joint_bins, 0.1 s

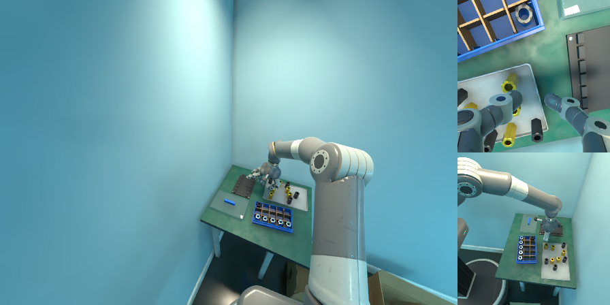R joints -1 46 19 83 -31 61 -63, 681 160 901, 1 4 -100, 34 94 4, 29, tips 0 -28 176, 30 122 160, 0 25 178, -30 119 161. Torso joints 755. Base. Camera 22 184 1637, 75 25 -62, 32 -95 0

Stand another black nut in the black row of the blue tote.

127 138 126 108 125 139 120 50 128 128 128 128 128 128 128 128 128 128 129 127 128 128 128 128
